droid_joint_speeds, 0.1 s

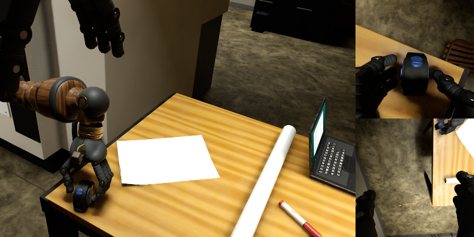R joints 107 -23 3 7 -109 -65, 679 41 516, 0 0 -100, 0 100 0, 126, tips 0 -75 145, 23 74 147, 0 74 147, -23 74 147. L joints 7 12 100 33 -98 25, 505 226 45, 11 -35 -93, -95 -31 0, 58, tips 0 39 145, 23 -37 147, 0 -37 147, -23 -37 147. Torso joints 941. Camera 957 -217 672, -36 76 -54, 88 47 9

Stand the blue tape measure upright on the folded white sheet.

[-0.04, 0.00, 0.07, -0.01, -0.03, 0.00, 0.00, 0.000, 0.000, 0.000, 0.000, 0.000, 0.000, 0.000, 0.000, 0.000, 0.000, 0.000, 0.000, 0.00, 0.00, -0.01, 0.00, 0.00, 0.00, 0.54, 0.000, 0.000, 0.000, 0.000, 0.000, 0.000, 0.000, 0.000, 0.000, 0.000, 0.000, 0.000, 0.000]
